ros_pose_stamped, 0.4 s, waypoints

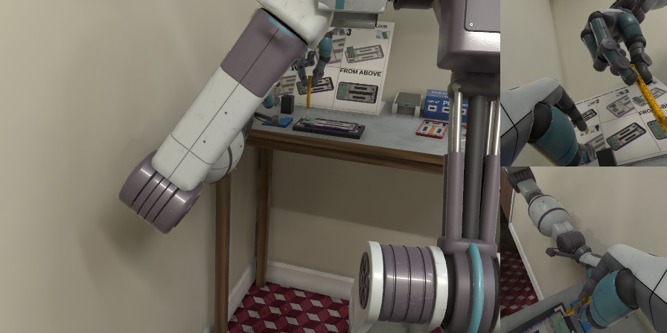R 597 257 959, 0 0 -100, -41 91 0, 0, tips 22 46 153, 24 71 155, 9 55 81. L 668 355 903, 88 -31 -36, -41 -10 -91, 12, tips 22 -35 154, 23 -82 155, 9 -54 92. Base. Camera -817 214 1254, 92 13 -37, 15 -99 3
right_pose: {position: {x: 0.5969, y: 0.2570, z: 0.9590}, orientation: {x: 0.207, y: -0.978, z: 0.000, w: 0.001}}
right_gripper: {position: 0.0000}
right_thumb: {thumb_x: 0.0219, thumb_y: 0.0462, thumb_z: 0.1535}
right_index: {index_x: 0.0244, index_y: 0.0713, index_z: 0.1546}
right_middle: {middle_x: 0.0088, middle_y: 0.0549, middle_z: 0.0814}
left_pose: {position: {x: 0.6680, y: 0.3548, z: 0.9029}, orientation: {x: -0.552, y: 0.613, z: -0.496, w: 0.270}}
left_gripper: {position: 0.0124}
left_thumb: {thumb_x: 0.0215, thumb_y: -0.0350, thumb_z: 0.1535}
left_index: {index_x: 0.0235, index_y: -0.0816, index_z: 0.1548}
left_middle: {middle_x: 0.0087, middle_y: -0.0539, middle_z: 0.0924}
base: {forward: 0.0000, left: 0.0000, turn_left: 0.000}

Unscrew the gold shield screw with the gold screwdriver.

right_pose: {position: {x: 0.5904, y: 0.2579, z: 0.9539}, orientation: {x: 0.211, y: -0.977, z: 0.000, w: 0.001}}
right_thumb: {thumb_x: 0.0231, thumb_y: 0.0521, thumb_z: 0.1520}
right_index: {index_x: 0.0253, index_y: 0.0657, index_z: 0.1528}
right_middle: {middle_x: 0.0087, middle_y: 0.0549, middle_z: 0.0812}
left_pose: {position: {x: 0.6734, y: 0.3550, z: 0.9028}, orientation: {x: -0.552, y: 0.613, z: -0.496, w: 0.270}}
left_gripper: {position: 0.0128}
left_thumb: {thumb_x: 0.0217, thumb_y: -0.0347, thumb_z: 0.1536}
left_index: {index_x: 0.0234, index_y: -0.0818, index_z: 0.1548}
left_middle: {middle_x: 0.0086, middle_y: -0.0542, middle_z: 0.0928}
base: {forward: 0.0000, left: 0.0001, turn_left: 0.000}
